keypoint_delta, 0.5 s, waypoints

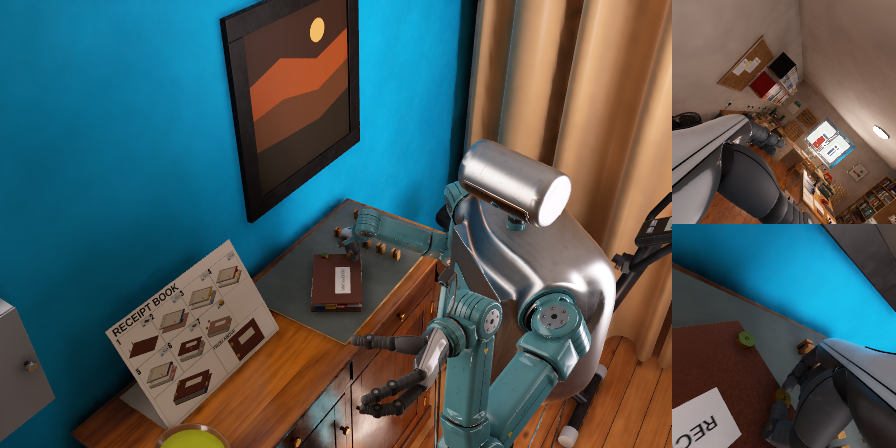R 6 1295 1598, 0 100 0, -35 0 94, 7, tips 18 32 106, 18 62 108, 6 45 63. L 17 728 636, -99 0 -11, -11 0 99, 96, tips 15 12 123, 21 -106 124, 4 -106 125. Base. Camera 1339, -2 59 81, 100 3 0

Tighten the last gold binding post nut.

R499501499511500501490500499t500497500i500502500m500500500 L500500500 B500500500
